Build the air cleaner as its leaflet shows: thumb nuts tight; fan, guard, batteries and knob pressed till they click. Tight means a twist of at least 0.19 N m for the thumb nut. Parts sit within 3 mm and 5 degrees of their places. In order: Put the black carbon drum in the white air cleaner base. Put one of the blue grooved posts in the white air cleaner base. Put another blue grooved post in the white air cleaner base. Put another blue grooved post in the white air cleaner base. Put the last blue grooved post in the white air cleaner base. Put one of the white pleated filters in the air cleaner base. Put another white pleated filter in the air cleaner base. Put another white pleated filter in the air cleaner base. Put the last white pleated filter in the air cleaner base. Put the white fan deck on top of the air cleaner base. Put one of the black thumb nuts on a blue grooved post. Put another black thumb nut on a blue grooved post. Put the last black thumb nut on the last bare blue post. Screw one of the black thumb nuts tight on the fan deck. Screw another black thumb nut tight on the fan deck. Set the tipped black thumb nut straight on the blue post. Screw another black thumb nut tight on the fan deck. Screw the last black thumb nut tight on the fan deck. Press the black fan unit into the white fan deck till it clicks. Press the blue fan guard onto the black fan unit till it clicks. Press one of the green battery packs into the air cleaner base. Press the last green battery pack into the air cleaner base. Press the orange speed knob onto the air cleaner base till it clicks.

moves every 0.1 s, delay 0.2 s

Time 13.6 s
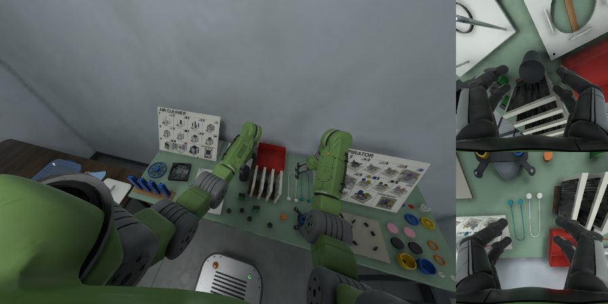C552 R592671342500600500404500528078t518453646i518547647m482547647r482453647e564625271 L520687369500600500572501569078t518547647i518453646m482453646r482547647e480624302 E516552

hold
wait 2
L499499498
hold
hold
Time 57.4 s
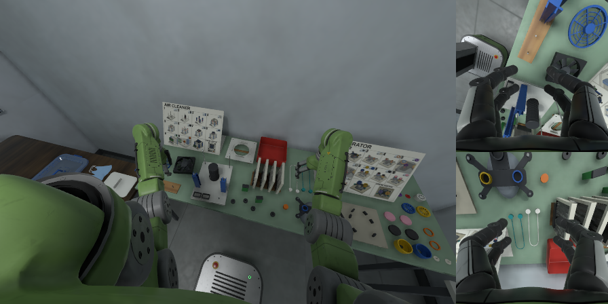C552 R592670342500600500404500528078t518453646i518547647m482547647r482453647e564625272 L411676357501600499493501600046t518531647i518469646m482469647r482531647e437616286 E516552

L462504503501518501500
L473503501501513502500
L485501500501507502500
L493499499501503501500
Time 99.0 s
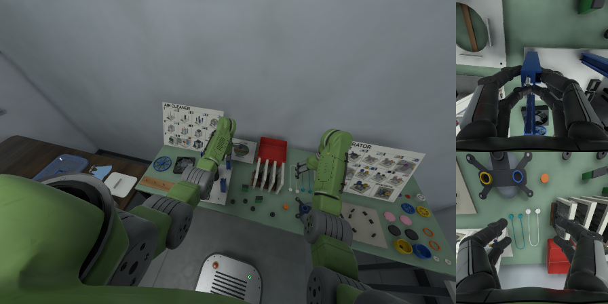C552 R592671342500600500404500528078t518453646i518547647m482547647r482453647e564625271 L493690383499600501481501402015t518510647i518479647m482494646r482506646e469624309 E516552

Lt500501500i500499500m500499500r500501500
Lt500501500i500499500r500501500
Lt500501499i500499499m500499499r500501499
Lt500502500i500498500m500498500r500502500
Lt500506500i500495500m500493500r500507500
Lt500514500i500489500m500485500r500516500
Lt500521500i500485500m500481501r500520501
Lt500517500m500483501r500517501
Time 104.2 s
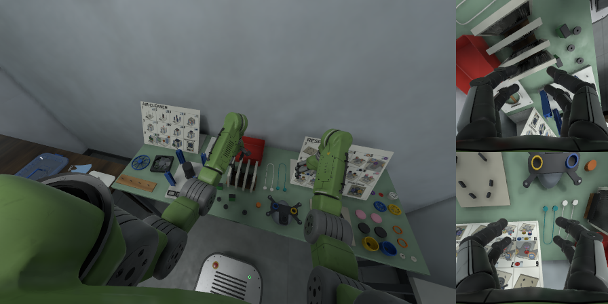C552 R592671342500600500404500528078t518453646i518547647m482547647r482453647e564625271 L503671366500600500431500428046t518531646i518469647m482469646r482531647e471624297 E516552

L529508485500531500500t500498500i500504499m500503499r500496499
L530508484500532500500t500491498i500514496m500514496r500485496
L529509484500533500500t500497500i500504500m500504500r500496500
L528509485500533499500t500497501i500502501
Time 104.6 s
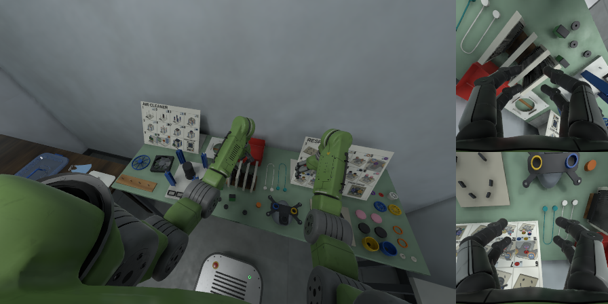C552 R592671342500600500404500528078t518453646i518547647m482547647r482453647e564625271 L515674360499600500406499465026t518522645i518480645m482480645r482519645e475624295 E516552

L527509485500533499500t500500501i500500501m500499501r500500501
L527509485500531499500t500490497i500514496m500514496r500485495
L523507487500526500500t500498500i500500501m500501500r500501500
L518505490501521500500t500495499i500505499m500505499r500496499
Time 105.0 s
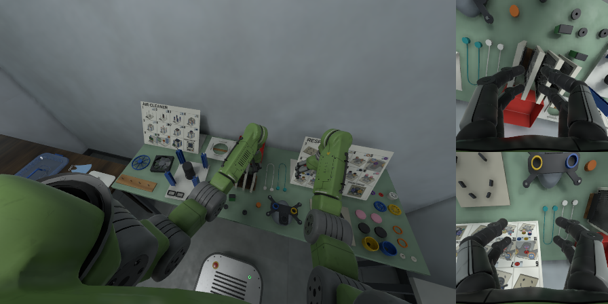C552 R592671342500600500404500528078t518453646i518547647m482547647r482453647e564625271 L527679354500600500401500510014t518517645i518486644m482486644r482512644e480624293 E516552

L510503493500513499500t500504502i500493502m500493503r500508503
L504501496500506499500t500503501m500495502
Lr500505501
hold
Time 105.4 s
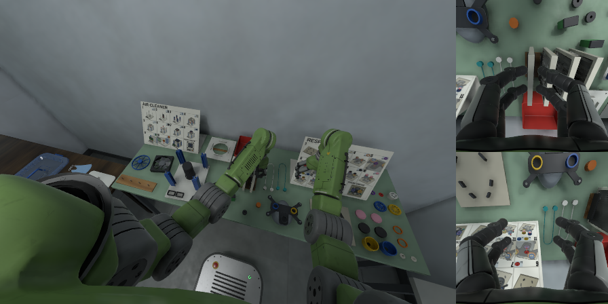C552 R592671342500600500404500528078t518453646i518547647m482547647r482453647e564625272 L530680352500600500403500526020t518519646i518482646m482482646r482518646e482624292 E516552

hold
hold
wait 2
L500499500
hold
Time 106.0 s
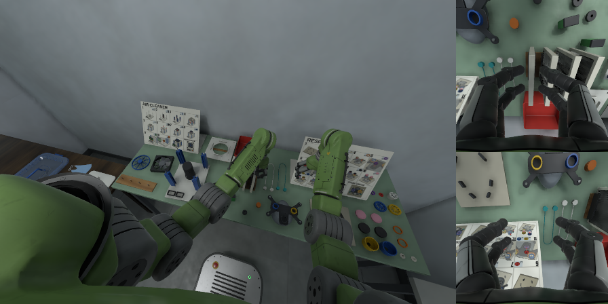C552 R592671342500600500404500528078t518453646i518547647m482547647r482453647e564625271 L531680352500600500403500526024t518520647i518480646m482480647r482520646e482624292 E516552

hold
hold
L499510499
L499521499
L499525498
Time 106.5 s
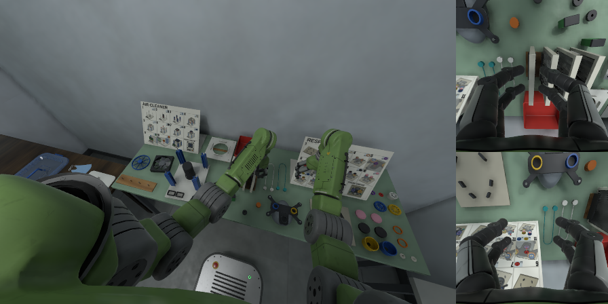C552 R592671342500600500404500528078t518453646i518547647m482547647r482453647e564625271 L531680352500600500403500526024t518520647i518480646m482480647r482520646e482624292 E516552

L499519499
L498511499
hold
L499500499
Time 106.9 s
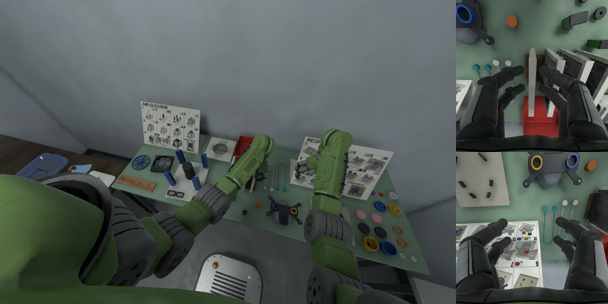C552 R592671342500600500404500528078t518453646i518547647m482547647r482453647e564625271 L531689352500600500403500526024t518520647i518480646m482480647r482520646e482627292 E516552

hold
Lt500497500i500503500m500503500r500498500
L499499499t500495500i500505500m500505500r500496500
Lt500495500m500505500r500496500
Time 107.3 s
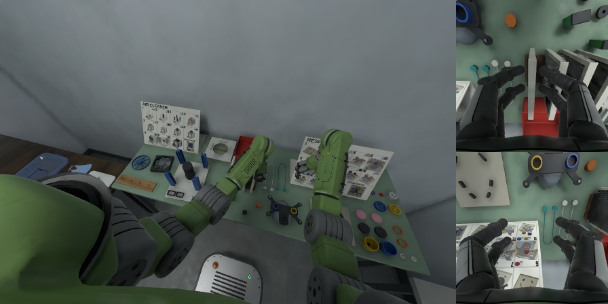C552 R592671342500600500404500528078t518453646i518547647m482547647r482453647e564625272 L531690352500600500403500526022t518519647i518481647m482481647r482519646e482627292 E516552

Lt500495500i500505500m500505500r500496500
Lt500495500i500505500m500505500r500496500
Lt500495500i500505500m500505500r500496500
Lt500501500i500501500m500501500r500495500
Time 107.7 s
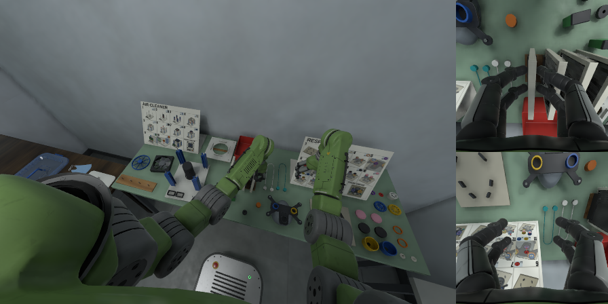C552 R592671342500600500404500528078t518453646i518547647m482547647r482453647e564625271 L531690352500600500403500526010t518513647i518486647m482487647r482514646e482627292 E516552

Lt500498499i500502499m500503499r500499500
Lt500490496i500514494m500515494r500488495
L499498499t500481491i500525487m500526487r500477488
L499494499t500477488i500532482m500532481r500469482
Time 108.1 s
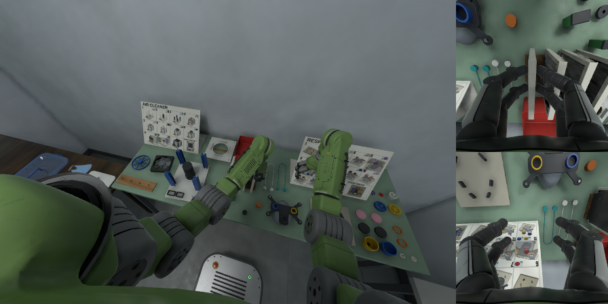C552 R592671342500600500404500528078t518453646i518547647m482547647r482453647e564625271 L531690352500600500403500526008t518512647i518487647m482488647r482513647e482627292 E516552

L499486499
L499478499
L499474499
L499476499
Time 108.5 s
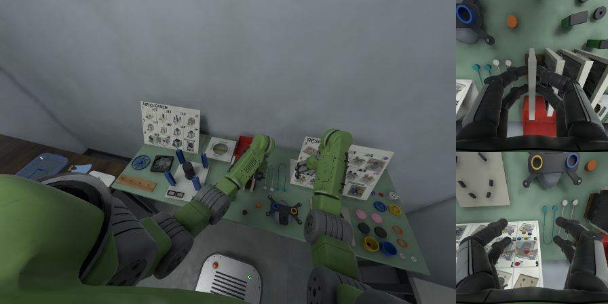C552 R592671342500600500404500528078t518453646i518547647m482547647r482453647e564625271 L531685352500600500403500526006t518511646i518489646m482489646r482512646e482626292 E516552

L499485499
hold
hold
hold
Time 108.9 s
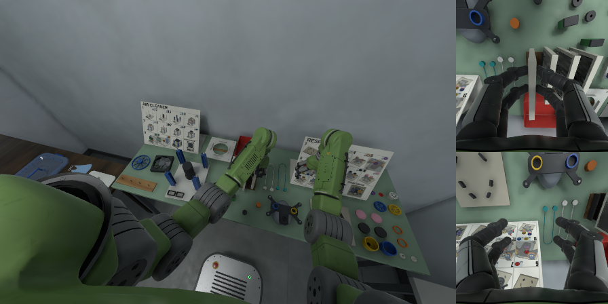C552 R592671342500600500404500528078t518453646i518547647m482547647r482453647e564625272 L531678352500600500403500526006t518511646i518489646m482489646r482512646e482624292 E516552

L499483499
L499466499
L499452499
L498446499
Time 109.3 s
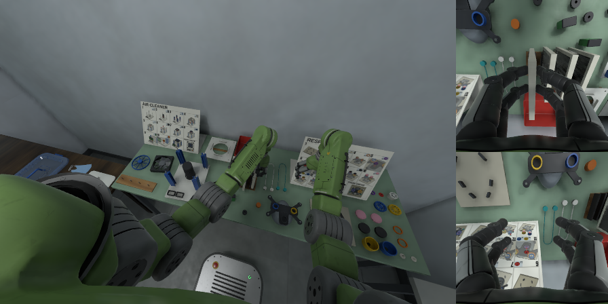C552 R592671342500600500404500528078t518453646i518547647m482547647r482453647e564625271 L531672352500600500403500526006t518511646i518489646m482489646r482512646e482622292 E516552

L495441500
L490443500
L474455502
L457471503
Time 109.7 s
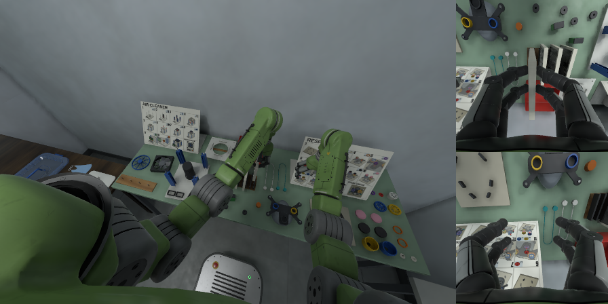C552 R592671342500600500404500528078t518453646i518547647m482547647r482453647e564625272 L529650352501600501403500526006t518511646i518489646m482489646r482512646e483610294 E516552

L445489504499499501500
L440501504
Re500501502 L439509504500498501500e470494488
L440510505
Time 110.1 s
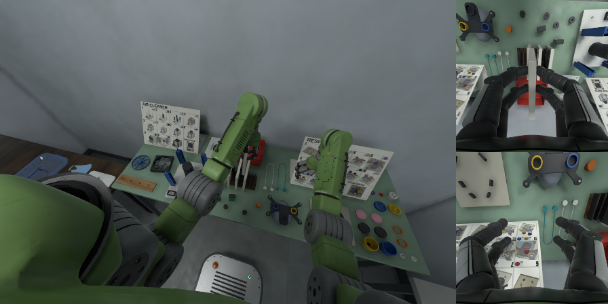C552 R592671342500600500404500528078t518453646i518547647m482547647r482453647e564625272 L507644354501600500403501525006t518511646i518489646m482489646r482512646e473607291 E516552

L442510504500499501500
L442510504e479511496
Re500499502 L442510504500499501500
L442510505500498501500
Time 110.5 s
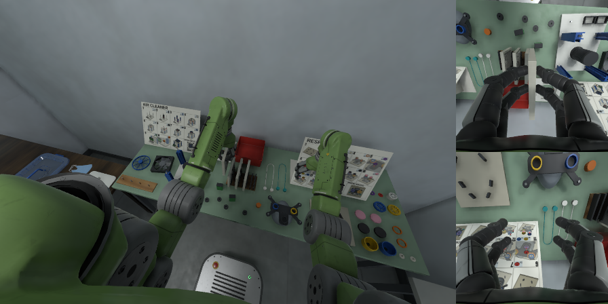C552 R592671342500600500404500528078t518453646i518547647m482547647r482453647e564626272 L486648357501600500403500524006t518511646i518489646m482489646r482512646e462608286 E516552

L445508504
L449508503500499502500
L460506502
L472504501500499501500
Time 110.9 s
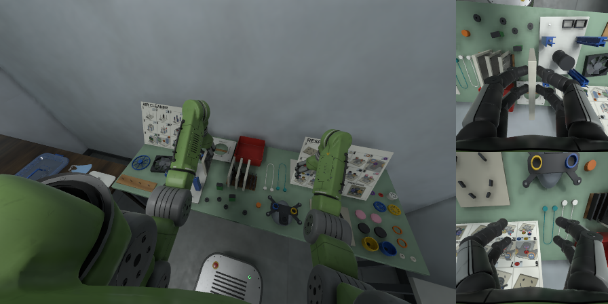C552 R592671342500600500404500528078t518453646i518547647m482547647r482453647e564626272 L464652359500600500402500522006t518511646i518489646m482489646r482512646e455610284 E516552

L485502500
L493500500
L498500499
hold
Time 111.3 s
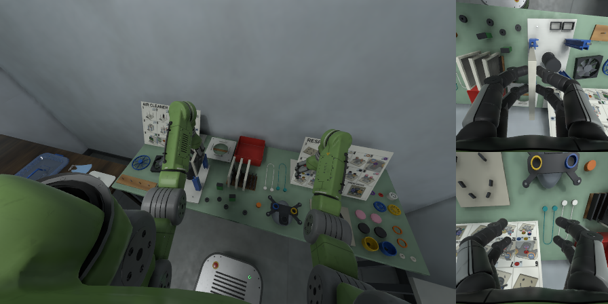C552 R592671342500600500404500528078t518453646i518547647m482547647r482453647e564626272 L456653360500600500402500521006t518511646i518489646m482489646r482512646e452611285 E516552

hold
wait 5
L501501498
L501503497
L500504497
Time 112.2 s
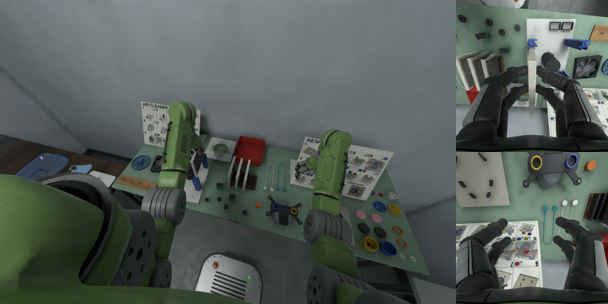C552 R592671342500600500404500528078t518453646i518547647m482547647r482453647e564626272 L456654359499600500402499521006t518511646i518489646m482489646r482512646e452611285 E516552

L499503498
L500503498
L500503498
L500503499
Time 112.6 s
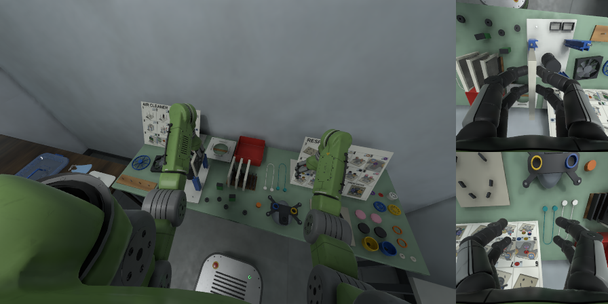C552 R592671342500600500404500528078t518453646i518547647m482547647r482453647e564626272 L456655359499600500402499521006t518511646i518489646m482489646r482512646e452612284 E516552

L500502499
hold
hold
hold
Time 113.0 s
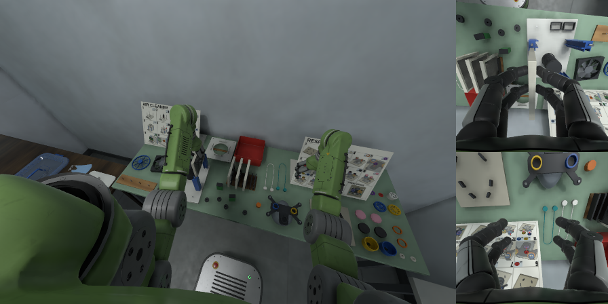C552 R592671342500600500404500528078t518453646i518547647m482547647r482453647e564626272 L456656359499600500402499521006t518511646i518489646m482489646r482512646e452613284 E516552

L499514499
L499530499
L500542499
L500544499
L500544499
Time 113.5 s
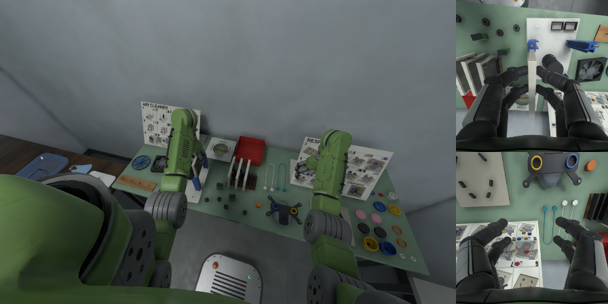C552 R592671342500600500404500528078t518453646i518547647m482547647r482453647e564626272 L456665359499600500402499521006t518511646i518489646m482489646r482512646e452619283 E516552

L499541499
L499533498
L500523499
L500512499
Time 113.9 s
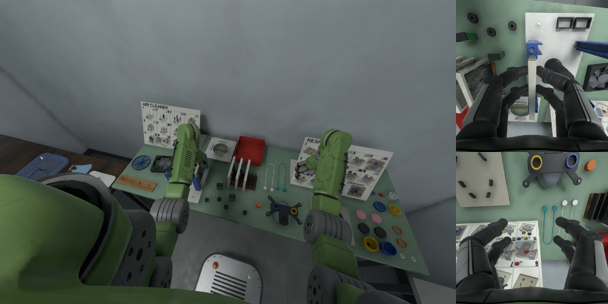C552 R592671342500600500404500528078t518453646i518547647m482547647r482453647e564626272 L456683359499600499402499521006t518511646i518489646m482489646r482512646e452627282 E516552

hold
hold
hold
Lt500488495i500516493m500516493r500483492
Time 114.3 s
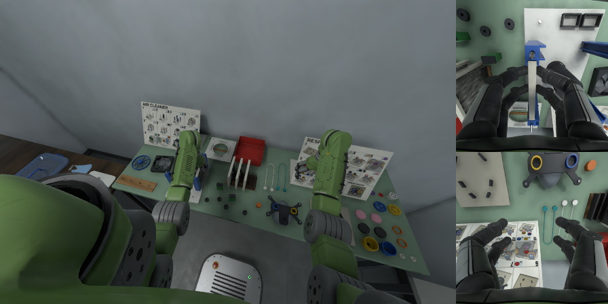C552 R592671342500600500404500528078t518453646i518547647m482547647r482453647e564626272 L456687359499600500402499521006t518511646i518489646m482489646r482512646e452628282 E516552

Lt500501500i500501500m500501500r500499500
Li500499500m500499500r500501500
Lt500501500i500499500m500499500r500501500
Lt500501499i500499499m500499499r500501499
Lt500502499i500498499m500498499r500502499
Lt500507500i500493500m500492500r500507500
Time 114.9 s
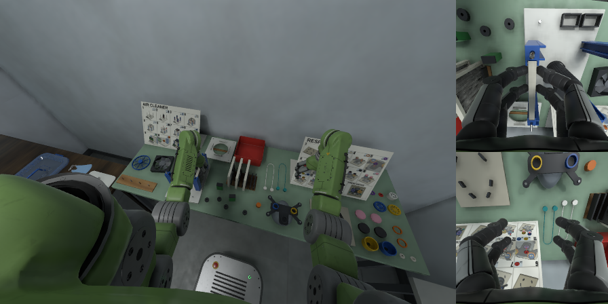C552 R592671342500600500404500528078t518453646i518547647m482547647r482453647e564626272 L456687359499600500402499521012t518514646i518486646m482487647r482514646e452628282 E516552

Lt500506500m500493500
Li500496500r500503500
Lt500501500i500499500m500499500r500501500
hold
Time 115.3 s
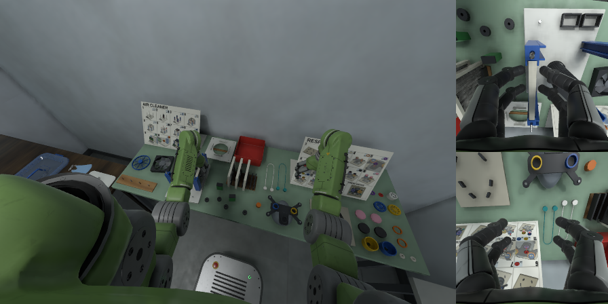C552 R592671342500600500404500528078t518453646i518547647m482547647r482453647e564626272 L456687359499600500402499521024t518520646i518480646m482480646r482520646e452628282 E516552

hold
L502487499
L507474498
L521472498500501500500
L537480497
L548488496500501500500
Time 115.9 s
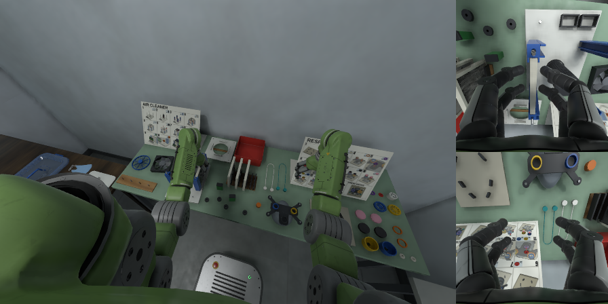C552 R592671342500600500404500528078t518453646i518547647m482547647r482453647e564626272 L458681359499600501402499521024t518520646i518480646m482480646r482520646e453626281 E516552

L552494496500502500500
L552498497
L552499496499502499500
L552497496
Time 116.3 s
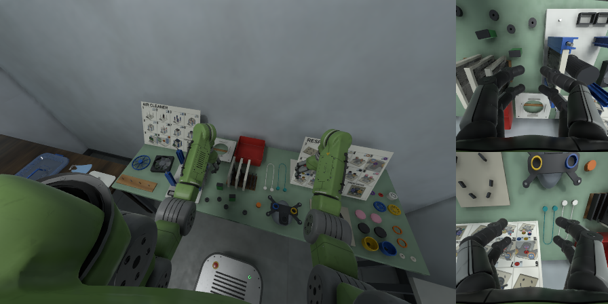C552 R592671342500600500404500528078t518453646i518547647m482547647r482453647e564626272 L477677358498600500403498524024t518520646i518480646m482480646r482520646e460625284 E516552

L552497496500501498500
L551498496501502499500
L551498496
L547499496500501499500
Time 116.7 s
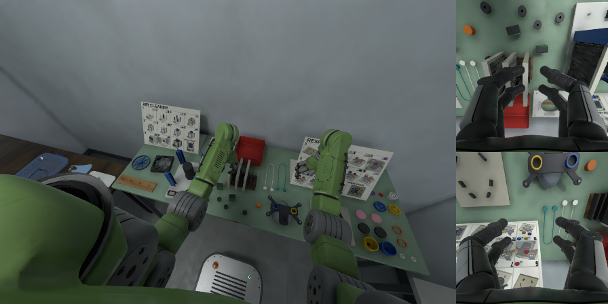C552 R592671342500600500404500528078t518453646i518547647m482547647r482453647e564626272 L499676356499600500403499525024t518520646i518480646m482480646r482520646e468624287 E516552

L541501497500501498500
L526508498
L513512498
L503510498
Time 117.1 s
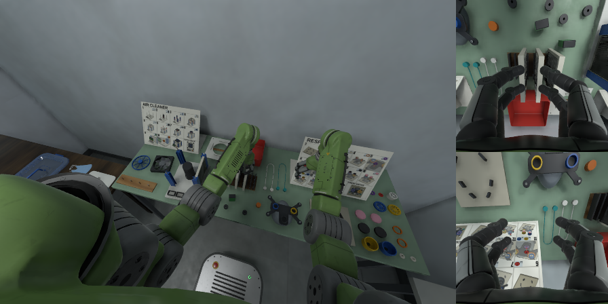C552 R592671342500600500404500528078t518453646i518547647m482547647r482453647e564626272 L518677355499600500404499527024t518520646i518480646m482480646r482520646e476623291 E516552

L500505499
hold
hold
hold
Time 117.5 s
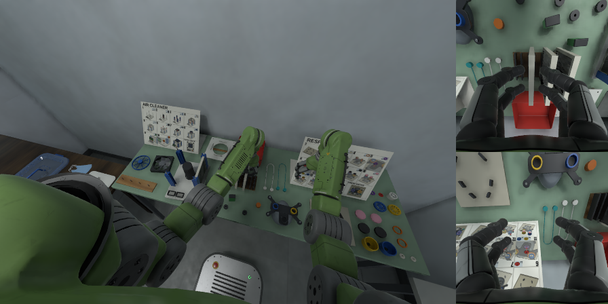C552 R592671342500600500404500528078t518453646i518547647m482547647r482453647e564626271 L520680355500600500404500527024t518520646i518480646m482480646r482520646e476624291 E516552

L499500499
hold
L498500499
hold
